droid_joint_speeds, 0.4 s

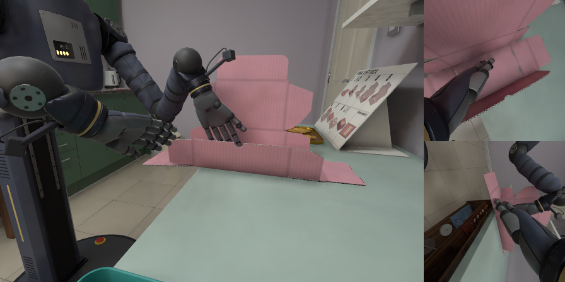R joints 34 70 -59 124 -100 29 108, 446 -171 846, 62 15 -77, -18 98 4, 29, tips 55 104 74, 27 143 97, 5 153 102, -18 145 98, -40 122 85. L joints 34 3 -40 102 9 -102 143, 561 -14 874, 46 -64 -62, -18 -75 64, 29, tips 55 -104 74, 27 -143 97, 4 -154 102, -18 -145 97, -40 -123 85. Torso joints 656. Base. Camera 633 -507 1011, -22 94 -27, 97 23 1

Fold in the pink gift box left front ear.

[-0.21, 0.17, 0.01, 0.23, -0.49, -0.30, 0.12, 0.70, 0.000, 0.000, 0.000, 0.000, 0.000, 0.000, 0.000, 0.000, 0.000, 0.000, 0.000, 0.000, 0.000, 0.000, 0.000, 0.00, 0.00, 0.00, 0.00, 0.00, 0.00, 0.00, 0.70, 0.000, 0.000, 0.000, 0.000, 0.000, 0.000, 0.000, 0.000, 0.000, 0.000, 0.000, 0.000, 0.000, 0.000, 0.000, 0.000, 0.000, 0.000, 0.000]
